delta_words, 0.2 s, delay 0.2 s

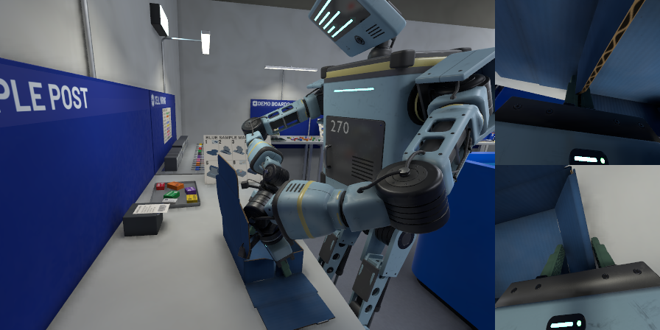R 19 429 780, -42 90 -11, -30 -2 95, 52. L 119 442 568, 37 92 12, -30 0 96, 2. Base. Camera 460, 1 25 97, 100 -3 0

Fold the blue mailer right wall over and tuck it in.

R down 8 near 1 tipaway 1 cw 1 tipleft 2 close 1 L right 1 down 6 near 1 tipright 1 close 2 B500500500
